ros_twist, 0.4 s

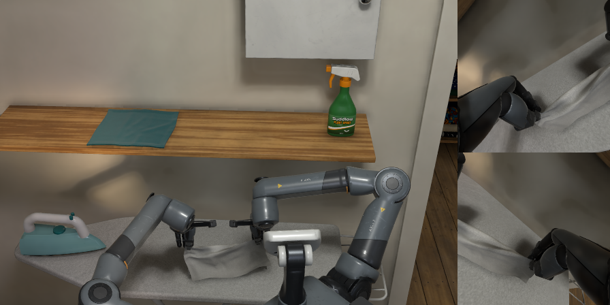R 417 -227 1025, 1 0 -100, 76 -65 1, 0, tips 15 46 121, 24 56 126, 6 59 124, -13 51 121. L 544 -60 1026, -1 0 -100, -83 55 0, 0, tips 16 -38 123, 24 -49 124, 6 -47 125, -13 -48 121. Camera -562 665 2200, 65 -53 -54, -64 -77 -2

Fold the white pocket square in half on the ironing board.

right_twist: {linear: {x: 0.015, y: -0.012, z: -0.023}, angular: {x: 0.00, y: 0.00, z: 0.00}}
right_gripper: {position: 0.000}
right_thumb: {thumb_x: 0.000, thumb_y: 0.000, thumb_z: 0.000}
right_index: {index_x: 0.000, index_y: 0.000, index_z: 0.000}
right_middle: {middle_x: 0.000, middle_y: 0.000, middle_z: 0.000}
right_ring: {ring_x: 0.000, ring_y: 0.000, ring_z: 0.000}
left_twist: {linear: {x: 0.015, y: -0.013, z: -0.024}, angular: {x: 0.00, y: 0.00, z: 0.00}}
left_gripper: {position: 0.000}
left_thumb: {thumb_x: 0.000, thumb_y: 0.000, thumb_z: 0.000}
left_index: {index_x: 0.000, index_y: 0.000, index_z: 0.000}
left_middle: {middle_x: 0.000, middle_y: 0.000, middle_z: 0.000}
left_ring: {ring_x: 0.000, ring_y: 0.000, ring_z: 0.000}
